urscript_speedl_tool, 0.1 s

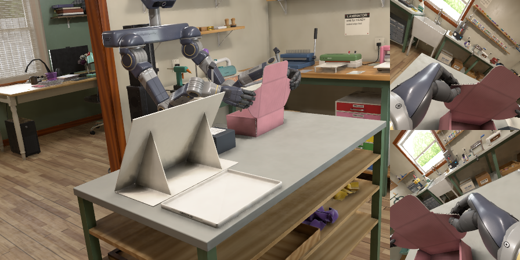R 207 341 1673, 81 34 48, 51 1 -86, 0, tips 17 39 124, 23 52 125, 5 51 124, -13 50 121, -27 50 109. L 419 340 1915, -36 34 -87, -92 0 38, 0, tips 16 -39 124, 20 -52 126, 4 -51 125, -13 -50 122, -27 -49 109. Base. Camera 1385, -2 27 96, 100 9 0

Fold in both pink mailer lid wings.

speedl(in_tool([0.001, -0.052, -0.013, -0.89, 0.05, 0.34]), a=5) # right
rq_move(255) # right
set_thumb([0.000, 0.000, 0.000]) # right
set_index([0.000, 0.000, 0.000]) # right
set_middle([0.000, 0.000, 0.000]) # right
set_ring([0.000, 0.000, 0.000]) # right
set_little([0.000, 0.000, 0.000]) # right
speedl(in_tool([0.003, 0.055, -0.004, 0.86, -0.01, -0.31]), a=5) # left
rq_move(255) # left
set_thumb([0.000, 0.000, 0.000]) # left
set_index([0.000, 0.000, 0.000]) # left
set_middle([0.000, 0.000, 0.000]) # left
set_ring([0.000, 0.000, 0.000]) # left
set_little([0.000, 0.000, 0.000]) # left
set_base([0.000, 0.000, 0.00])
